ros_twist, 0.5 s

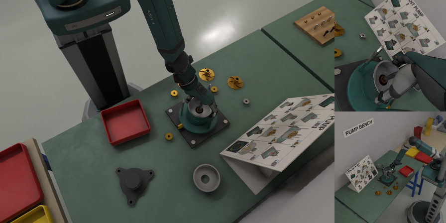R 561 269 98, 2 -3 -100, 87 49 0, 92, tips 15 -8 123, 21 99 125, 4 99 125. Base. Camera 841 -34 837, -39 22 -89, 48 88 0

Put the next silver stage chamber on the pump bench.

twist: {linear: {x: -0.001, y: -0.002, z: 0.058}, angular: {x: 0.00, y: 0.00, z: 0.00}}
gripper: {position: 0.077}
thumb: {thumb_x: 0.000, thumb_y: 0.000, thumb_z: 0.000}
index: {index_x: 0.000, index_y: 0.000, index_z: 0.000}
middle: {middle_x: 0.000, middle_y: 0.000, middle_z: 0.000}
cmd_vel: {linear: {x: 0.000, y: 0.000}, angular: {z: 0.000}}
